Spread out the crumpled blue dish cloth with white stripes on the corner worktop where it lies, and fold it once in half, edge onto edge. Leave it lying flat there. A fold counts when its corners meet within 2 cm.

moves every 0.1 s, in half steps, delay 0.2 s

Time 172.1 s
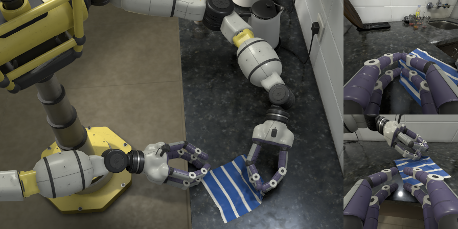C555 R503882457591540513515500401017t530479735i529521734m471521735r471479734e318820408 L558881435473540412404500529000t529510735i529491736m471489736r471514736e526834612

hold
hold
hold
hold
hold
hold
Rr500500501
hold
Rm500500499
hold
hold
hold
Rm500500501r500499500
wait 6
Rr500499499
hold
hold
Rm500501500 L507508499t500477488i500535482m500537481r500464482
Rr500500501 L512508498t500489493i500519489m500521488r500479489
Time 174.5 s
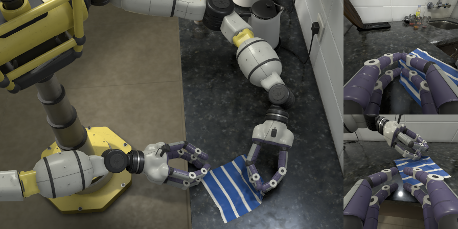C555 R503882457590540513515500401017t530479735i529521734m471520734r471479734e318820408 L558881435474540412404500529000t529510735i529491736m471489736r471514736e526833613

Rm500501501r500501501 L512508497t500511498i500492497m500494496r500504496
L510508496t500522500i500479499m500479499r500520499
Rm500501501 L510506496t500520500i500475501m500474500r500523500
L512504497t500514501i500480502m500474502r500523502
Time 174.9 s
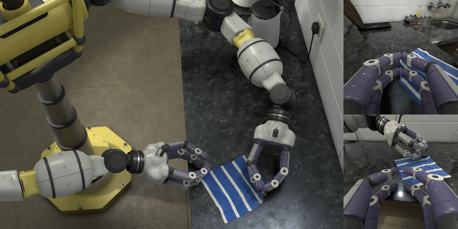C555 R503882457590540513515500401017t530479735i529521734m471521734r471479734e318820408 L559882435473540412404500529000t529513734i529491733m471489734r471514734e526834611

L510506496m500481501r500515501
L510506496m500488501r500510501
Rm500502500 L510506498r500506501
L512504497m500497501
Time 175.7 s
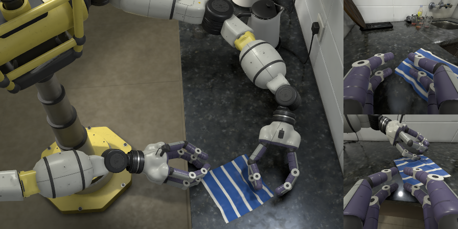C555 R503882457590541513515500401017t530479735i529521734m471521734r471480735e318820408 L564882434473540412404500529044t529535735i529465735m471457735r471544735e525834607

L523500492m500505500r500494500e494506478
Rm500501501 L520500493m500505500r500495500e493510480
Rr500499500 L520502493
L523500492r500498499
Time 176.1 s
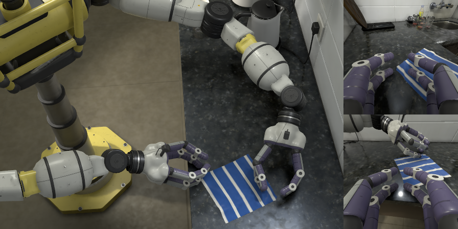C555 R503882457590541513515500401017t530479735i529521734m471521734r471480735e318820408 L569881432473540412404500529044t529535735i529465735m471462735r471538735e524835602

L520500493
L519496495
L513486495
L506480496r500501500
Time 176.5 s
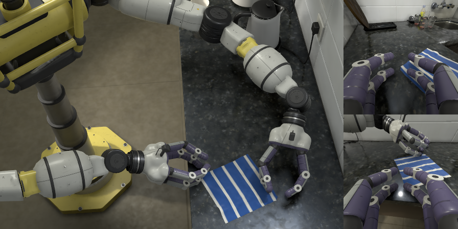C555 R503882457590541513515500401017t530479735i529521734m471520735r471479735e318820408 L573881431473540413404500529044t529535735i529465735m471465735r471534735e522835596

L505486498
hold
hold
L500500500
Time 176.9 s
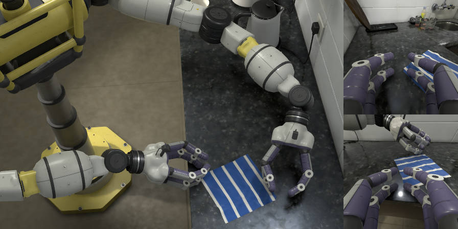C555 R503882457590540513515500401017t530479735i529521734m471521735r471479735e318820408 L575878430473541413404500529044t529535735i529465735m471465735r471535734e522834594

R501500498t500494500i500506500m500508501r500494500 L499496502t500502500i500498500m500498500r500502500
R502476496t500484500i500516500m500521500r500481499 L494482504
R505448489500502500500m500523500r500483500 L490466509
R509444473501506503500m500512499r500490500e507436499 L482462523503504499500
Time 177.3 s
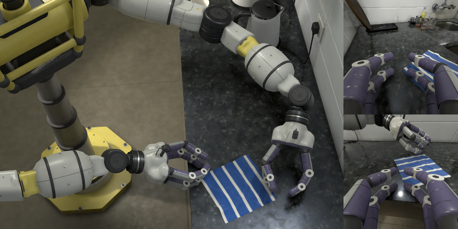C555 R503881456590541513514500401024t530475735i529524734m471525735r471476734e318820408 L575878431474541412404500529046t529536735i529464735m471464735r471536734e522834595

R513460453500510504500i500503500m500500499r500498501e512436503 L480468537504508500500e513478536
R519472439500514506500m500496500r500501500 L479478543504510500500e512476538
R522470433498516506500m500496500r500501500 L479474545503512499500
R518478436500516506500 L473478547504512500500
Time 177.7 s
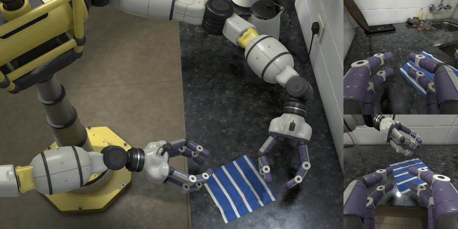C555 R505871449590542508509500400048t530463735i529537735m471540734r471462735e319810408 L571871436472543414405500531048t529537735i529463735m471463735r471537734e525830602

R520478432500516506500 L476476546504512500500
R520476432498516506500 L478476547504512500500
R519474441498514504500 L479478543504512500500
R511486463498510504500e511478509 L485486526
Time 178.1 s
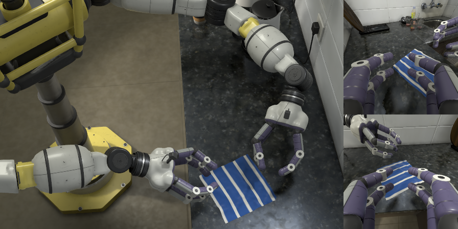C555 R509866433589545498498501400048t530463735i529537735m471537734r471463735e322801409 L566865446467545417407501538048t529537735i529463735m471463735r471537734e527826613

Re507488505 Le503488499
hold
L501498498
R502502501501500498500 L497504501502504501500t500499500i500501500m500502500r500499500
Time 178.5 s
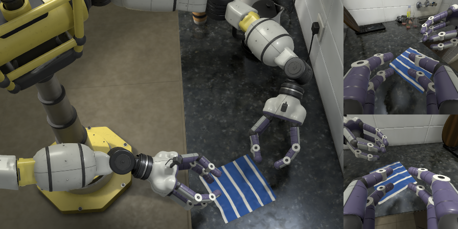C555 R511864427588547493492500400048t530463735i529537735m471537734r471463735e324795411 L563863451464547419409501541048t529537735i529463735m471463735r471537734e528824618

R509518504500490496500t500504499i500495499m500496499r500505499 L489520495499512502500t500496499i500506498m500506498r500495499
R513536505499482491500t500502500i500498500m500498500r500502500 L479536489495522502500t500499500i500501500m500501500r500499500
R515544506500478489500t500504499i500495499m500495499r500505499 L472546484494528504500t500499500i500501500m500501500r500499500
R515544506500476489500t500500501i500501501m500500501r500500501 L472546484496528505500i500499501m500499501
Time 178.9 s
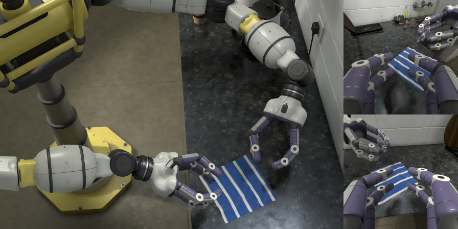C555 R512865428589545497497500400044t530465734i529534734m471535734r471465734e325797411 L561865451458546421412500547042t529535734i529466734m471466734r471534734e528824614

R515536506502480490500t500499500 L475542487496524505500
R511534505501484492500 L479540489497520503500
R506534502500490496500i500501500r500499500 L486538492
R502532501 L493534495502504501500
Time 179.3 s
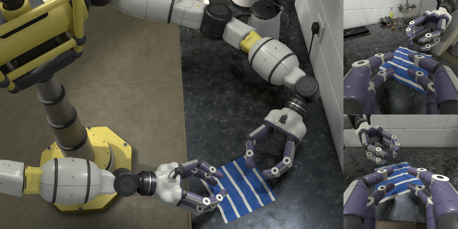C555 R516874430592539512513501401044t530465734i529534735m471534735r471466735e328799413 L555874449443540429422500563043t529534735i529465735m471466735r471535734e523831596

R499528502 L499530502503502499500e488518477
R501526498 L500530500e491516485
R499520497
L500508500m500499500
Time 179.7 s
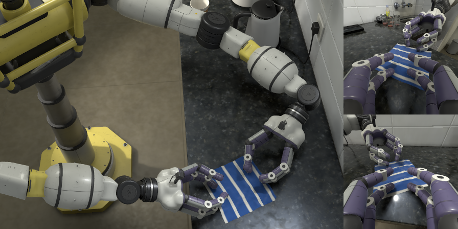C555 R516881430592537515516500401045t530465734i529535735m471535735r471465735e330803414 L554881448440540431425500566043t529534735i529465735m471465735r471535734e519834587

hold
hold
L502500501
L503492499
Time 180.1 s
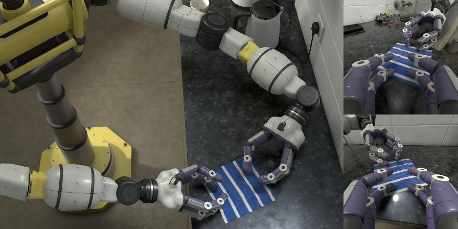C555 R516882430592537514516500401045t530465734i529535735m471535735r471465735e330805414 L554882448440541431425500566043t529534735i529465735m471466734r471535734e519835586

Rm500501500 L503492497
L502496494
L502508494
L502516496
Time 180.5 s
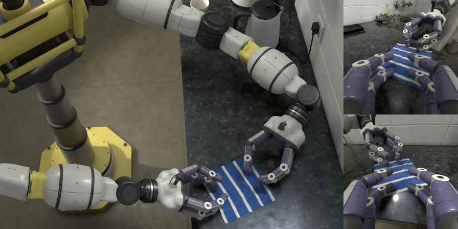C555 R516882430592537514515500401045t530465734i529535735m471535735r471465735e330805414 L554880448440541431425500566043t529534735i529465735m471465735r471535734e519834586

Rm500501500 L501512498
L500508500
hold
hold
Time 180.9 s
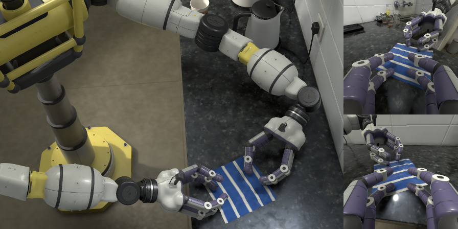C555 R516882430592537514515500401045t530465734i529535735m471535735r471465735e330805414 L554882447440541431425500566043t529534735i529465735m471466734r471535734e518834583

hold
Rt500504500i500494500m500496500r500505500 Lt500495500i500505500m500504500r500496500
Rm500495500
Rt500504500i500494500r500505500 Lt500495500i500506500m500505500r500496500
Rt500504500i500494500m500495500r500505500 Lt500495500i500506500m500505500r500496500
Rt500504500i500494500m500495500r500505500 Lt500495500i500505500m500505500r500496500
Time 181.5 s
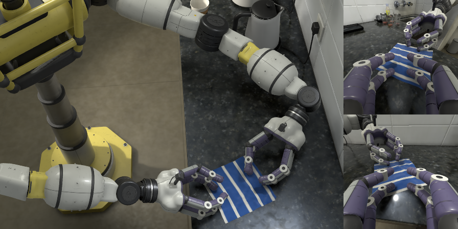C555 R516882430592537514515500401037t530468734i529531735m471532735r471468735e330805414 L554882447440541431425500566036t529530734i529469735m471467734r471533734e518834584

Rt500504500i500494500m500495500r500505500 Lt500495500i500506500m500505500r500495500
Rt500504501i500494500m500495500r500505500 Lt500495500i500506500m500505500r500495500
Rt500504501i500494500m500495500r500506500 Lt500495500i500506500m500505500r500495500
Rt500505500i500494500m500495500r500506500 Lt500495500i500506500m500505500r500495500
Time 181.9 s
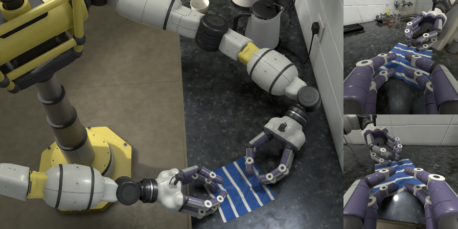C555 R516882430592537514515500401026t530473734i529524735m471527735r471473735e330805414 L554882447440541431425500566023t529524734i529475735m471472735r471529734e518834584

Rt500506500i500494500m500495500r500506500 Lt500495500i500506500m500505500r500495500
Rt500506500i500494500m500495500r500506500 Lt500495500i500506500m500505500r500495500
Rt500505500i500494500m500495500r500506500 Lt500495500i500506500m500506500r500495500
Rt500506500i500494500m500495500r500507500 Lt500495500i500506500m500506500r500494500
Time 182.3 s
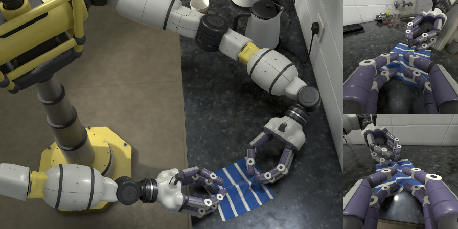C555 R516882430592537514515500401012t530479735i529517735m471522735r471478735e330805414 L554882447440541431425500566009t529518734i529483735m471477735r471525735e518834584

Rt500506500i500494500m500495500r500507499 Lt500495500i500506500m500506500r500494500
Rt500506500i500494500m500494500r500507499 Lt500495500i500506499m500506499r500493499
Rt500506499i500495499m500494500r500507499 Lt500494500i500506499m500506500r500493499
Rt500507499m500494500r500507499 Lt500494499i500506499m500505500r500493499
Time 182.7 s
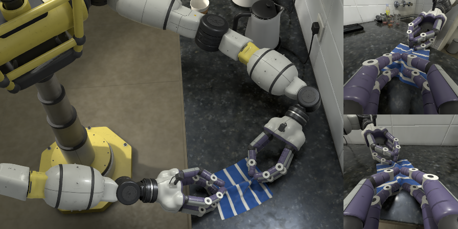C555 R516882430592537514515500401000t530486735i529510735m471516735r471484736e330805414 L554882447440541431425500566000t529512735i529489735m471483735r471521736e518834584

Rt500508499m500494499r500507499 Lt500494499m500505500r500493499
Rt500507499m500497499r500503499 Lm500506500r500493499
Rt500506497i500490496m500492497r500509496 Lm500506500r500492499
Rt500508496i500486495m500488496r500513495 Lt500495498i500507497m500502499r500496498
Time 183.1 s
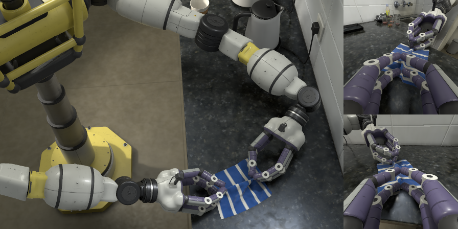C555 R516882430592537514515500401000t530489736i529511737m471513736r471486736e330805414 L554882447440541431425500566000t529510736i529489737m471489735r471516736e518834583

Lt500492496i500512495m500507496r500491496
Ri500487495 Lt500490496i500514494m500509496r500489495
hold
Rm500489495
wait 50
Le503494503
hold
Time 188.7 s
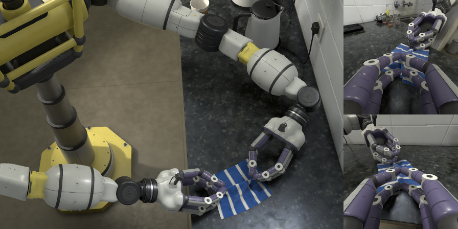C555 R516882430592537514515500401000t530490736i529510737m471512736r471487736e330805414 L554882447440541431425500566000t529509736i529489737m471490735r471516736e518834583

Le504486502
Le504482500
Le504480502
Le504482502
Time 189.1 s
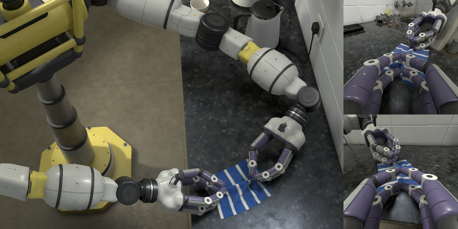C555 R516882430592537514515500401000t530490736i529510737m471512736r471487736e330805414 L554882447440540431425500566000t529509736i529489737m471490735r471516736e519832584

Le504482500
Le503484497
Le503484499
hold
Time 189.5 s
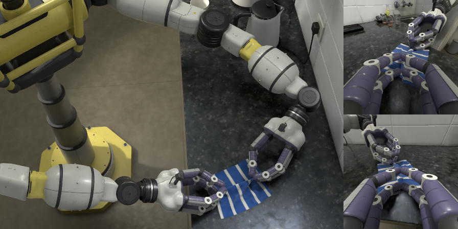C555 R516882430592537514515500401000t530490736i529510737m471512736r471487736e330805414 L554882447440540431425500566000t529509736i529489737m471490735r471516736e519828584

hold
hold
hold
hold
hold
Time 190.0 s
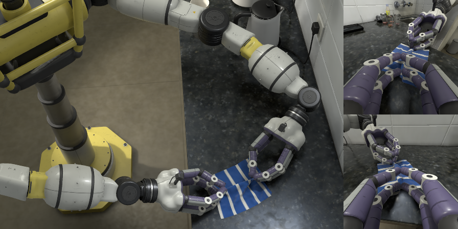C555 R516882430592537514515500401000t530490736i529510737m471512736r471487736e330805414 L554882447440541431425500566000t529509736i529489737m471490735r471516736e520826583

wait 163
R500488500t500510495i500484493m500486494r500516493 L502490501t500489495i500517493m500511495r500486495
R500470500t500517492i500475488m500476489r500525488 L502472501t500482492i500526488m500521490r500477490
R500454500t500524488i500464481m500466483r500536482 L501456503t500475487i500537481m500531483r500466483e507490518
R498454499t500525487i500463480m500464481r500538480 L497454501t500474486i500538479m500533482r500464482e506496516
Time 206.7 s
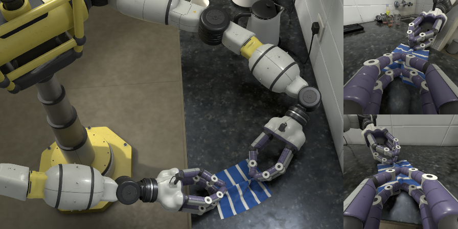C555 R516880430592537514515500401000t530490736i529510736m471512736r471487736e330804414 L554880447440541431425500566000t529509736i529489737m471490735r471515736e520825584

R500474500t500525487i500463480 L500474500i500538479
Lt500475487
hold
hold
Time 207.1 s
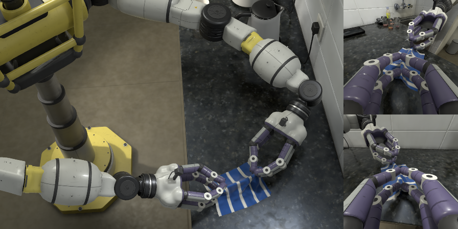C555 R516873430592538514515500401000t530491735i529510736m471512736r471487736e330796414 L554873447440542431425500566000t529508735i529489736m471491735r471515736e521823587

L500498500
hold
R500500500
hold
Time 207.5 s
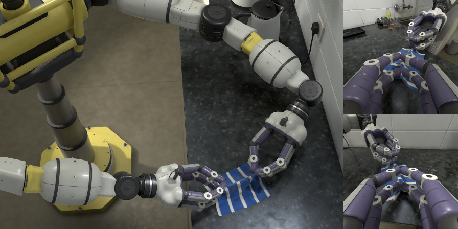C555 R516873430592537514515500401000t530491735i529510736m471512736r471487736e330796415 L554873447440541431425500566000t529508735i529489736m471491735r471515736e521824587

hold
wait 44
R498474510500500506500 L492474508507500494500
R495446522499500513500 L487446516513500490500e520468554
R492430529497500516500e536338563 L485428524514500487500e522464557
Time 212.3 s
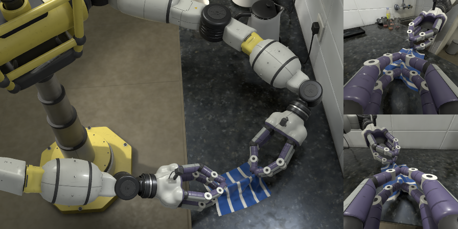C555 R516873430592537514515500401000t530491735i529510736m471512736r471487736e330796415 L554873447440541431425500566000t529508735i529489736m471491735r471515736e521824587

R490434528495500517500e542332585 L485432524515500485500e516456548
R486452533496500516500e529358580 L482446532514500488500
R476458551497500512500e508398553 L474458552509502493500
R467470568 L469468569
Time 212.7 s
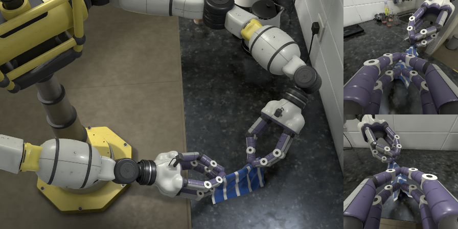C555 R515861435588545514516500401000t530491735i529510736m471512736r471487736e335770424 L552861451445553436424500565000t529508735i529489736m471491735r471515736e526816599

R465480577 L468478576
R465490578 L467488577
R466490575501498503500e474508478 L468488576e502496588
R474502556e487510486 L476498557
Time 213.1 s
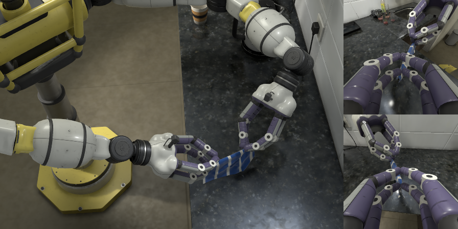C555 R508853448586549513515499401000t530491735i529510736m471512736r471487736e331761425 L545854464448558438424501565000t529508735i529489736m471491735r471515736e529811618

R488522529 L490518528
R500542500 L503544499
R509550478 L510552481
R515550465 L516550468
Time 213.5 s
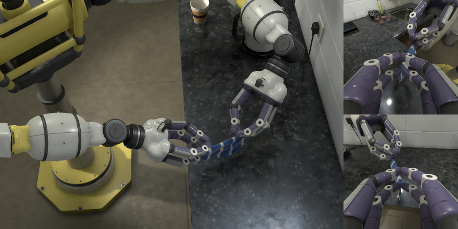C555 R503853461586550512515499401000t530491735i529510736m471512736r471487736e327766420 L540854476448558437424501565000t529508735i529489736m471491735r471515736e530810633

R520550454 L521550455
R524550443 L525550446
R525546441 L526548444e494512428
R524542443 L526542444
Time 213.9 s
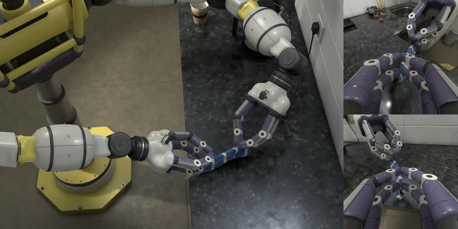C555 R506864454585550514516500401000t530491735i529510736m471512736r471487736e329773419 L543864470445557438425500566000t529508735i529489736m471491735r471515736e529816623

R525542441 L526542444
R524538449 L523538451
R518532462 L517532466
R509518478 L510518481
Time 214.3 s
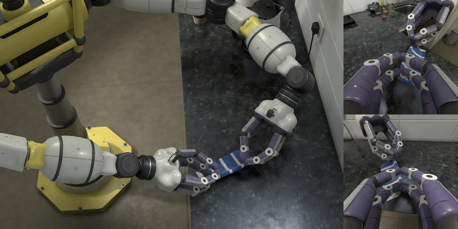C555 R512874442585550515517501401000t530491735i529510736m471512736r471487736e336776423 L548874458444556439426499567000t529508735i529489736m471491735r471515736e527820605

L504508491
hold
hold
L502498501
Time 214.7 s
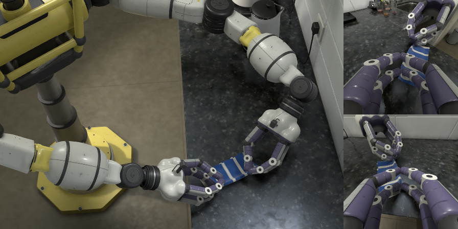C555 R514878437585550515517501401000t530491735i529510736m471512736r471487736e340778425 L551879453445557439425499567000t529508735i529489736m471491735r471515736e525822597

R501502498
hold
L502498501
hold
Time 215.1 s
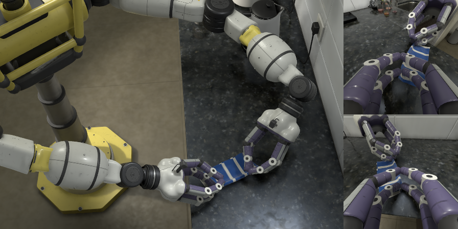C555 R514878436586550514516500401000t530491735i529510736m471512736r471487736e339778425 L551879452446557438425500566000t529508735i529489736m471491735r471515736e525822598

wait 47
R499502497t500523488i500465481m500466482r500535481 L503502499t500477488i500536481m500531483r500467483
R502502496t500507493i500484489m500484490r500517489 L503504497t500493493i500517489m500513491r500484490
R502504496t500488498i500514497m500512497r500489497 L502504496t500509497i500487497m500485498r500510497
R500504496t500469500i500521498m500528499r500474499 L502504496t500530500i500474498m500470500r500525499
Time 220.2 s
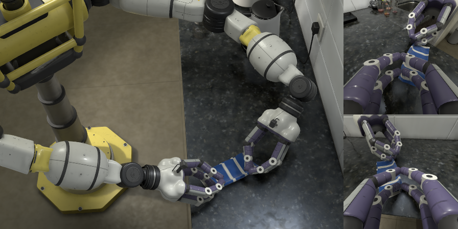C555 R514878436586550514516500401000t530491735i529510736m471512736r471487736e339778425 L551879452446557438425500566000t529508736i529489736m471491735r471515735e525822598

R500504494t500472502i500526501m500532501r500470501 L504502495t500526501i500471501m500466502r500528501
R503502493500502500500t500483501i500522502m500520502r500480501 L503502493t500521501m500480502r500518502
R505504489500506500500m500506501r500494500 L505504487r500506501
R503504482500510500500t500499500 L511504485500498500500i500497500m500500501
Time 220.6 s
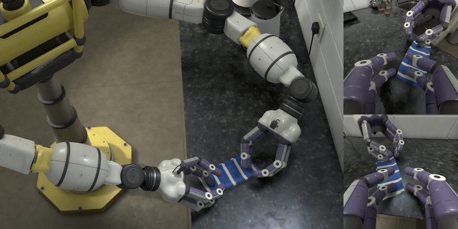C555 R515879435586550514516500401039t530464735i529528733m471535734r471465734e340779425 L552879452446557438425500566039t529533734i529468734m471465734r471535734e524822596

R504504476500512500500m500499500 L513504479500496500500m500501500
R506504476500514500500 L516504477
R508502475500516500500 L518502477501498498500
R507496473501516498500e482544477 L516496477501498498500
